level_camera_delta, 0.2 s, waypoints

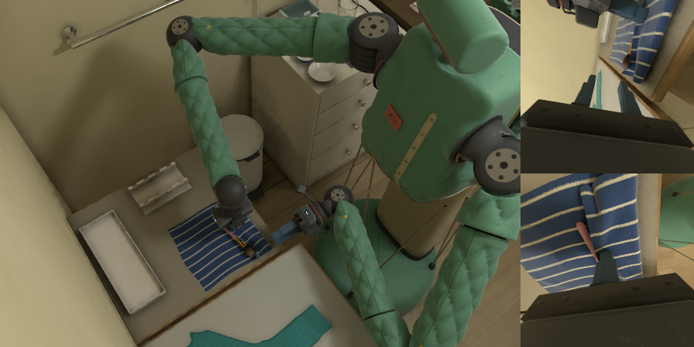R -74 1398 677, 0 100 0, 84 0 55, 0. L 54 1344 614, -85 25 -46, 20 97 16, 41. Base. Camera 2224, 0 85 53, 100 0 0

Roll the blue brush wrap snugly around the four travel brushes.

R500501500500500500501 L498501492511507489501 B500500500
